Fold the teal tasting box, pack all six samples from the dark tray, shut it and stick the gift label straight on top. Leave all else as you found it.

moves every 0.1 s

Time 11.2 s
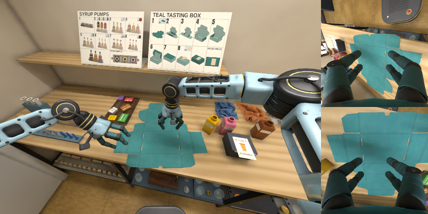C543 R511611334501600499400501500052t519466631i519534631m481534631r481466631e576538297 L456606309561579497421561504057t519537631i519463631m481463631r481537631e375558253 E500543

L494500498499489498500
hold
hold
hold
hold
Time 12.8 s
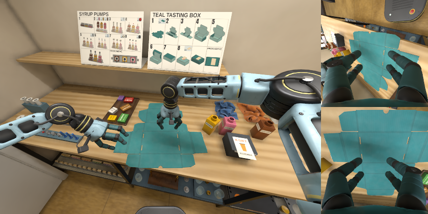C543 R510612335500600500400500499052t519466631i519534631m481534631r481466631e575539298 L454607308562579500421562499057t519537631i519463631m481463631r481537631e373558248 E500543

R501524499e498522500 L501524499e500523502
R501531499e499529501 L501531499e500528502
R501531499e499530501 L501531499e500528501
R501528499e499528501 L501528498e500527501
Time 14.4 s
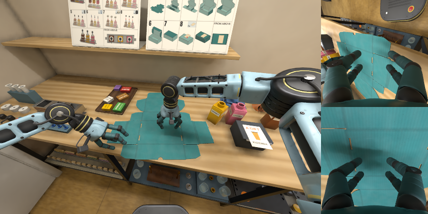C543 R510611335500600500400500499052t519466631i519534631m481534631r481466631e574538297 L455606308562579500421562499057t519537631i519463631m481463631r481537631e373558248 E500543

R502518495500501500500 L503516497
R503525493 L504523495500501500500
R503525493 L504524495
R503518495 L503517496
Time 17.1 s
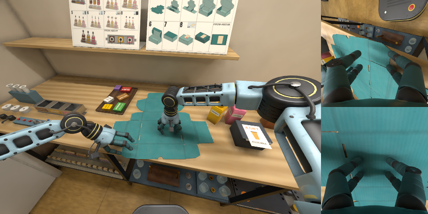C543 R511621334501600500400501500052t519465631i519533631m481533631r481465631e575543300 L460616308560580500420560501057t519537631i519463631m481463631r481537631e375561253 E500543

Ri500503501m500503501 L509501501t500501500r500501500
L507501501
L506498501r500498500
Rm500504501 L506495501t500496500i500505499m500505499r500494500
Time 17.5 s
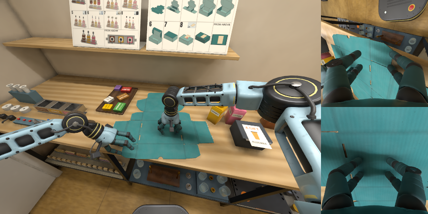C543 R511621334500600500400500500052t519465631i519533631m481533631r481466631e575543300 L461616308560580500420560501060t519540631i519463631m481463631r481540631e375561254 E500543

L506490500t500492500i500510499m500510499r500489500
Rt500504500i500504501 L506485500t500492500i500509499m500509499r500489500
L509481500
Ri500504502m500504501 L513478500
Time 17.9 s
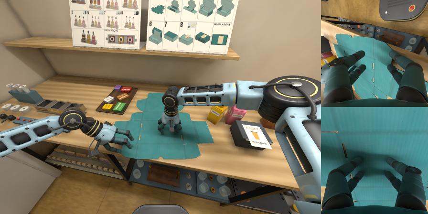C543 R511621334500600500400500500052t519465631i519533631m481533631r481466631e575543300 L461612308560580500420560500051t519539631i519472630m481472630r481539631e375560254 E500543

L518477501
L518481501e502496509
Rt500504500m500505501 L501499501t500492499r500489499e499495498
Ri500505501 L482519501t500494500i500497501m500497501r500492500e495499483
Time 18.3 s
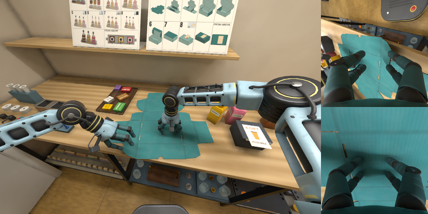C543 R511621334500600500400500500052t519466631i519534631m481534631r481466631e575543300 L463606308559580500420559501046t519535630i519472630m481472630r481535631e376559257 E500543

Rt500504500r500501500 L476531501t500497500i500496500m500496500r500496500
L481531500t500501500i500495500m500495500r500499500
L491521500t500504500i500493500m500493500r500505500
Li500494500m500494500
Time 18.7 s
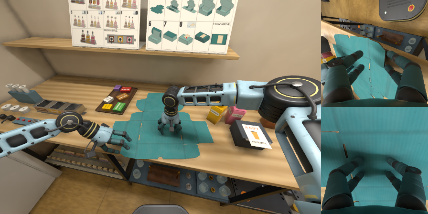C543 R511621334500600500400500500052t519467631i519535631m481535631r481467631e575543300 L457615308561579500421561501052t519535631i519467631m481467631r481534631e374559251 E500543

L499504501
hold
Rt500502500r500499500
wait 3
L500501502
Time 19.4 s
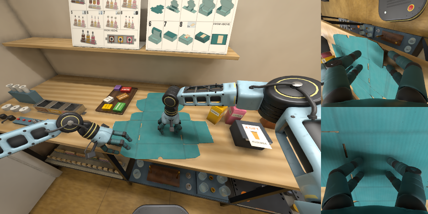C543 R511621334500600500400500500052t519466631i519534631m481534631r481467631e575543300 L457615308561579500421561501056t519536631i519464631m481464631r481536631e374560251 E500543

hold
Rr500499501 L500501502
Rt500502501i500503501
Rr500498501
hold
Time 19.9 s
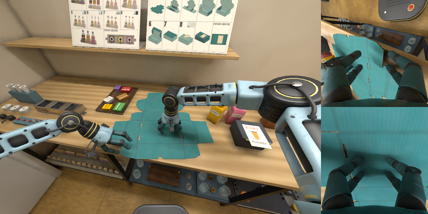C543 R511621334500600500400500500052t519466631i519534631m481534631r481466631e575543300 L457615308561579500421561501056t519536631i519464631m481464631r481536631e374560251 E500543

Rt500502500m500504500
Rm500504500 L502501501
Rt500502500 L505503500499500499500
L508504500
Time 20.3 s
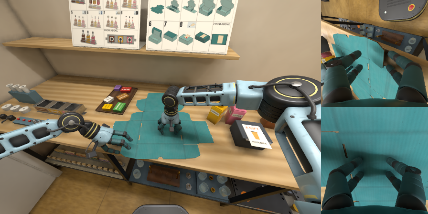C543 R511621334500600500400500500052t519466631i519534631m481535631r481466631e575543300 L458616308561579500421561500056t519536631i519464631m481464631r481536631e374560252 E500543

L512503500
L514500500
Ri500504500 L517497500
L517495500
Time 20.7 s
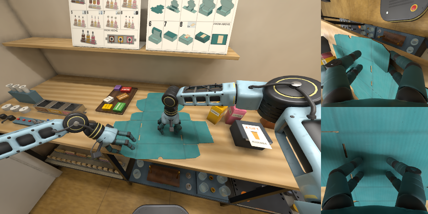C543 R511621334500600500400500500052t519466631i519534631m481535631r481466631e575543300 L462616308562579500421562500056t519537631i519464631m481464631r481537631e375561255 E500543

Ri500505501 L518495501
Rm500502501r500498500 L517492501
L517486501
L517481500t500500501
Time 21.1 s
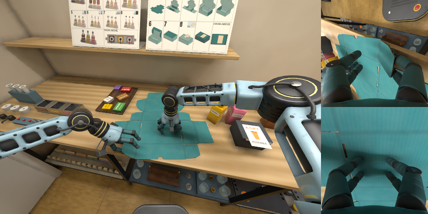C543 R511621334500600500400500500052t519466631i519534631m481535631r481466631e575543300 L468612308562579500421562500057t519537631i519464631m481464631r481537631e376561258 E500543

L520480500
L523484500
Rm500502501 L526488501
L528494501r500499501
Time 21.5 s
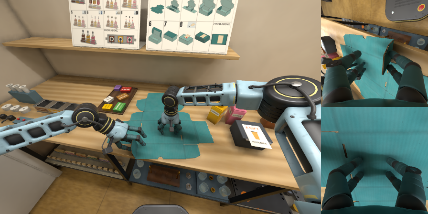C543 R511621334500600500400500500052t519466631i519534631m481535631r481466631e575543300 L475607308562579500421562500058t519538632i519464631m481464631r481538631e379560264 E500543

L528499500
L528505500
Rm500501501 L526511500r500498500
L523516500
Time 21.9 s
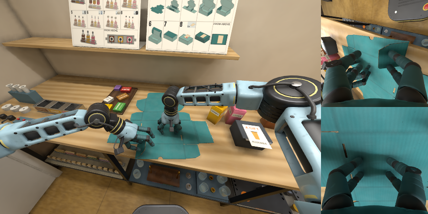C543 R511621334500600500400500500052t519466631i519534631m481535631r481466631e575543300 L484609308562579500421562500057t519538632i519464631m481464631r481538632e383562271 E500543

Ri500506501 L520521500e511506515
L515520500t500498499
Lr500500499
L501496502r500501500
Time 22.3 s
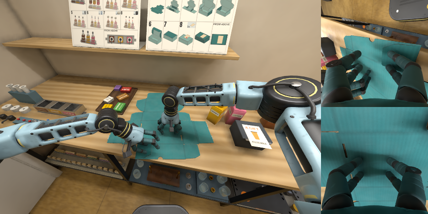C543 R511621334500600500400500500052t519466631i519534631m481535631r481466631e575543300 L488614308562579500421562500055t519535631i519464631m481464631r481535631e386564276 E500543

L494472505t500501500r500502500
L486457515
Rm500500501r500498501 L478458532r500502500
L472469548r500501500
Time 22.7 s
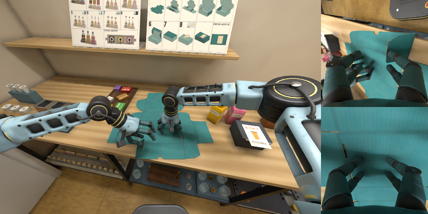C543 R511621334500600500400500500052t519466631i519534631m481535631r481466631e575543300 L483602314562579500421562500056t519536631i519464631m481464631r481537631e385560274 E500543

L469480559
L467489563
L465498563
L463506562
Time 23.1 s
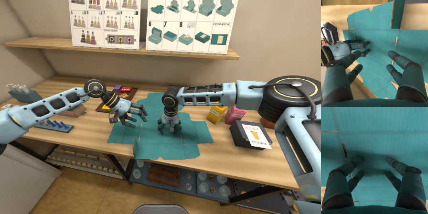C543 R511621334500600500400500500052t519466631i519534631m481535631r481466631e575543299 L472599334562578499422562500056t519536631i519464631m481464631r481537631e387560278 E500543

L461514560
Ri500507501 L461521558
L462528556
Rm500499500 L469533548
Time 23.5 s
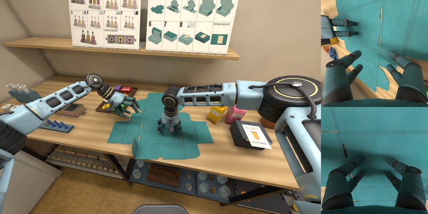C543 R511621334500600500400500500052t519466631i519534631m481535631r481466631e575543299 L460605353563578499422563500056t519536631i519464631m481464631r481537631e393563284 E500543

L479536534
L490532519
L497521508
L499510503
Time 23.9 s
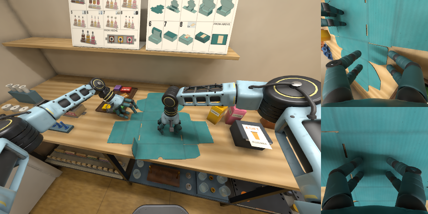C543 R511621334500600500400500500052t519466631i519534631m481535631r481466631e575543299 L456614360562578499422562500056t519536631i519464631m481464631r481537631e399566288 E500543

hold
hold
hold
L502504501
Rm500498501 L503507501500500501500
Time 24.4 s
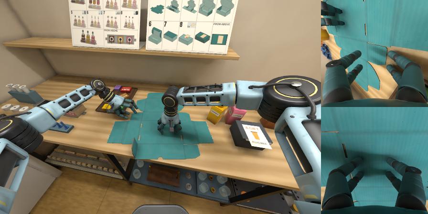C543 R511621334500600500400500500052t519466631i519534631m481535631r481466631e575543299 L456615360562579500421562500056t519536631i519464631m481464631r481537631e399566288 E500543

L506508501
L507505500
Ri500508501 L509502500
L510502500t500501500r500501500
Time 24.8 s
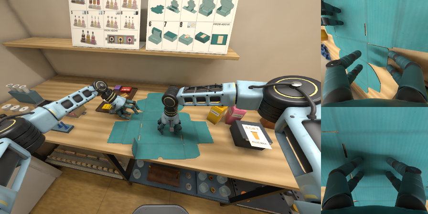C543 R511621334500600500400500500052t519466631i519534631m481535631r481466631e575543300 L458616360561579500421561500056t519536631i519464631m481464631r481537631e400567288 E500543

L511502501
L511501501
L509501500r500501501
Rr500499500 L508501500t500500501
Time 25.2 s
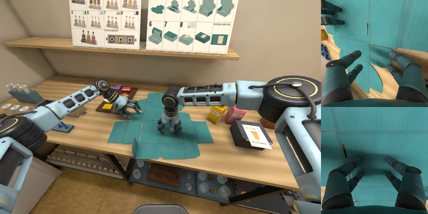C543 R511621334500600500400500500052t519465631i519534631m481534631r481465631e575543300 L460616360560580500420560500059t519539631i519464631m481464631r481540631e401567289 E500543

L506499500t500499501r500498501
L506496500t500498501r500497501
L506491500t500496501r500496501
Rt500503500m500498500 L507486500t500495500r500494500
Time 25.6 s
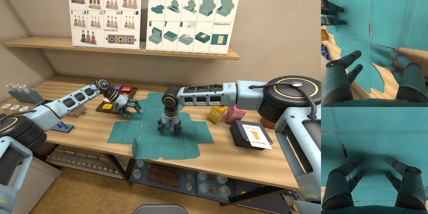C543 R511621334500600500400500500052t519465631i519534631m481534631r481465631e575543299 L461614360560580500420560500062t519542632i519464631m481464631r481542632e401566289 E500543

Ri500508501 L509481500t500493500
Rt500504500 L512478500t500492500r500491500
L517476500t500491499r500491499
L517480500t500490499r500490499e504491504
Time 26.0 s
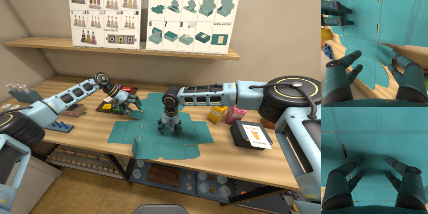C543 R511621334500600500400500500052t519465631i519534631m481534631r481465631e575543299 L464607360560580500420560500060t519540631i519464631m481464631r481540631e401563290 E500543

L501498500r500490499e498498498
Rr500501500 L482519500t500492500r500491500e493507494
L476532500e492511493
L482532500r500496500e495513494
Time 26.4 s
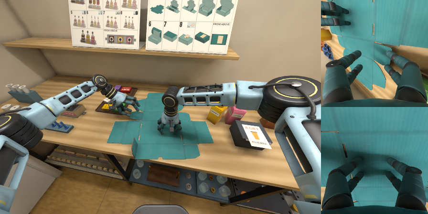C543 R511621334500600500400500500053t519466631i519535631m481535631r481466631e575543299 L459611360561579500421561500051t519532631i519464631m481464631r481531631e400564289 E500543

L491521500t500503500r500503500
Lt500505500r500506500
Lt500505500
Lt500503500
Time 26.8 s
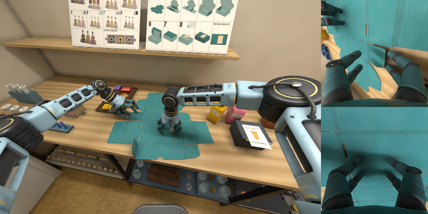C543 R511621334500600500400500500053t519466631i519535631m481535631r481466631e575543299 L457615360561579500421561500056t519536631i519464631m481464631r481536631e399566288 E500543

Rr500499501 L500501500
hold
Rm500497501
Ri500506502
Rm500496501
Ri500506501
hold
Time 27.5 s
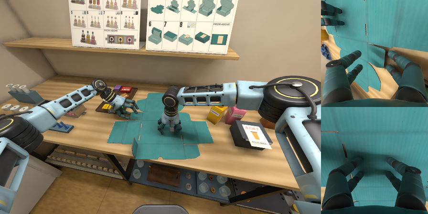C543 R511621334500600500400500500052t519466631i519535631m481534632r481466631e575543299 L457615360561579500421561500056t519537631i519464631m481464631r481536631e399566288 E500543

hold
Rm500496500 L503503500
L507505501
L511505501
L513502501
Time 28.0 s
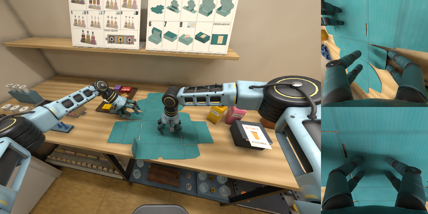C543 R511621334500600500400500500052t519466631i519534631m481534631r481466631e575543299 L459616360561579500421561500056t519537631i519464631m481464631r481537631e400566288 E500543

L515499500
Rm500496499 L517496500
L518495500
L517493500
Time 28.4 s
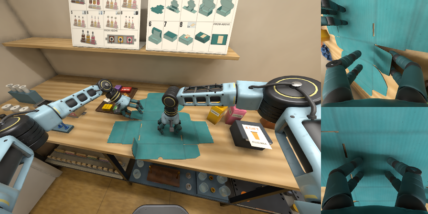C543 R511621334500600500400500500052t519466631i519535631m481532631r481466631e575543299 L465615360561579500421561500057t519537631i519464631m481464631r481537631e402566290 E500543

L517488500
Rm500501500 L517483500
Ri500505501m500503501 L519481500
L521483500
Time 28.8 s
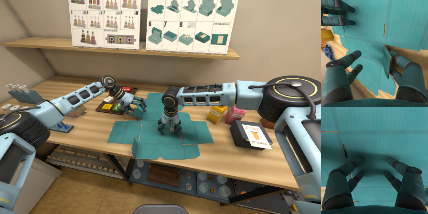C543 R511621334500600500400500500052t519466631i519535631m481531631r481466631e575543299 L470610360561579500421561500057t519538631i519464631m481464631r481538631e403564291 E500543

Rm500503501 L524487501
Rm500504500 L527491501
Ri500504501 L528497500
Rm500505500 L528503500
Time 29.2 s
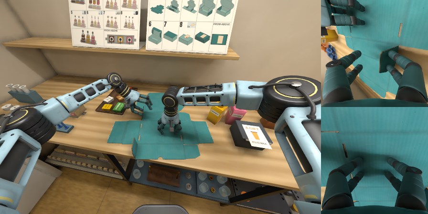C543 R511621334500600500400500500052t519466631i519535631m481533631r481466631e575543299 L479607360561579500421561500057t519538631i519464631m481464631r481538631e407563293 E500543

Rm500504501 L526509500
Rm500503501 L525514500
Rm500503501 L521519500r500498501
L517522500
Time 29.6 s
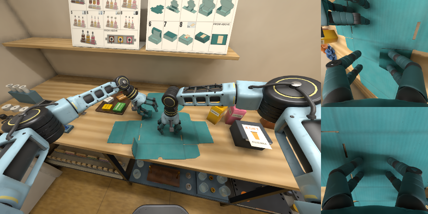C543 R511621334500600500400500500052t519466631i519535631m481534631r481466631e574543299 L487612360561579500421561500057t519537631i519464631m481464631r481537631e411564296 E500543

Rt500502501 L511517500
Ri500503502 Lr500499500
hold
Ri500503501 L501504500500500499500r500501500
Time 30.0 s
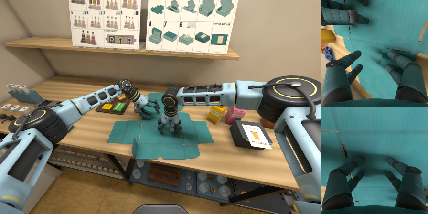C543 R511621334500600500400500500052t519466632i519535631m481535631r481466631e575543300 L488614360561579500421561500056t519536631i519464631m481464631r481535631e413566296 E500543

Rt500502500i500503501 Lr500502500
Rm500502501r500499500 Lt500501501
L498498500500500504500t500488501i500512501m500512501r500488500
L493490498500500512500
L487482496500500519500t500488500i500512500m500512500r500488500
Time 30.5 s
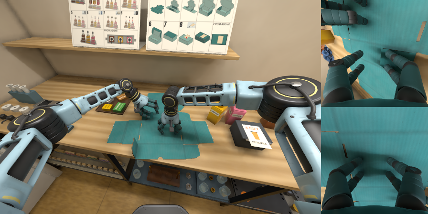C543 R511621334500600500400500500052t519466631i519535631m481535631r481466631e575543299 L488614359558582500418558500041t519528632i519471631m481471631r481528632e413564296 E500543

L482480495500500523500i500511500m500511500
Ri500502501 L480486495500500525500t500494500i500506500m500506500r500494500
L479493496500500526500t500495500i500505500m500505500
Rm500501500 L479498499500500526500t500487496i500518494m500518494r500480493
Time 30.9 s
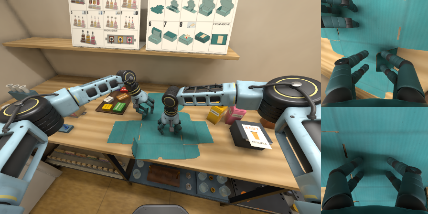C543 R511621334500600500400500500052t519466631i519535631m481535631r481466631e575543299 L481609358534594500406534501024t519520631i519480631m481480631r481520631e415556298 E500543

L477502502500500527500t500476489i500534482m500534482r500465481
L478503505500500525500t500477489i500534481m500534481r500466481
L480504508500500521500t500509503i500489504m500489504r500511504
L484506509500499514500t500514505i500485505m500486505r500515505
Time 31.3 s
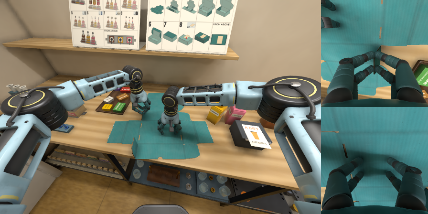C543 R511621334500600500400500500052t518466631i519535631m481535631r481466631e574543300 L474609358507600500400507501000t519508627i519493626m481493627r481507627e421551300 E500543

R500513499 L490507509500499508500t500516506i500483506m500483506r500517506
Lt500507502i500491503m500491503r500510503
Lt499500500i500498500m500498500r500501500
Ri500501501 Lt500497499i500502499m500502499
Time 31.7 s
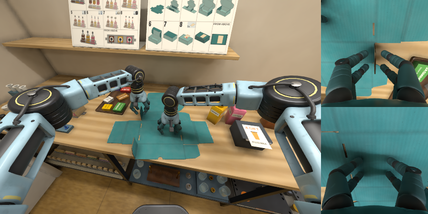C543 R511621334500600500400500500052t519466631i519535631m481535631r481466631e574543299 L471610360500600500400500500025t519521632i519479632m481479632r481522632e423550300 E500543

Rm500500501 Lr500497499
hold
L499500500i500501500m500501500
hold
Ri500501500
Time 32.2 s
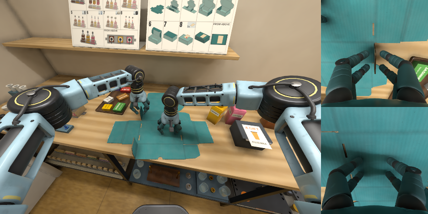C543 R511621334500600500400500500052t519466631i519534631m481534631r481465631e575543299 L471610360500600501400500500021t519519631i519481631m481481631r481519631e423550300 E500543

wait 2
Rt501502500 Lt500495500i500504500m500505500r500495500
hold
Lt500495500i500505500m500505500r500495500
Rr500500501 Lt500495500i500505500m500505500r500495500
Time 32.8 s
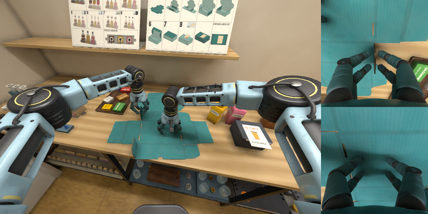C543 R511621334500600500400500500052t519466631i519534631m481534631r481465631e575543299 L471610360500600501400500500013t519514631i519485631m481485631r481515631e423550300 E500543

Rt500502500i500501501 Lt500495500i500504500m500505500r500495500
Lt500495500i500504500m500505500r500495500
Lt500495500i500505500m500505500r500495500
Lt500495500m500505500r500495500
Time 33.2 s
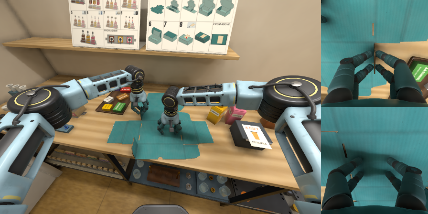C543 R511621334500600501400500500052t519466631i519534631m481534631r481465631e575543299 L471610360500600501400500500003t519509631i519489631m481491631r481510631e423550300 E500543

Lt500497500i500505500m500505500r500495500
Rr500501500 Lt500499500i500501500m500502500r500499500
Lt500486492i500520489m500521488r500481489
Lt500475484i500535475m500536473r500465474
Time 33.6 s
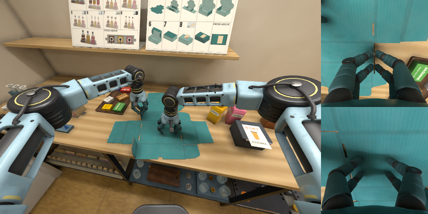C543 R511621334500600501400500500052t519466631i519534631m481534631r481465631e575543299 L471610360500600501400500500000t519506631i519493631m481493631r481507631e423550300 E500543

Ri500500501 Lt500469476i500542462m500543460r500458461
Lt500470478i500541464m500542461r500459463
Rt500502501m500499500
Rr500501501 Lt500471479r500460464
hold
L500499501
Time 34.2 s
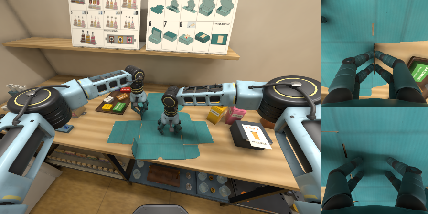C543 R511621334500600500400500500052t519466631i519534631m481534631r481465631e574543299 L471610360500600501400500500000t519505630i519493630m481493631r481505630e423550300 E500543

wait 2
Lt500489493i500524484
Rr500502500 Lt500520501i500490500
Lt500525504i500486503
Lt500530504i500484503m500541462
